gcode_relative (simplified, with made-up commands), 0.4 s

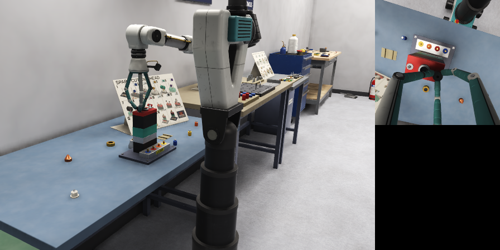R 437 -154 214, 0 0 -100, 25 97 0, 18, tips 0 -15 199, 14 7 199, -14 8 199. Base. Camera -382 926 548, 46 -84 -29, -87 -49 3

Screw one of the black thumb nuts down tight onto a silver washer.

G91 G1 X0.8 Y-0.8 Z-0.2 A0.2 B-0.3 C-43.9 S3.2
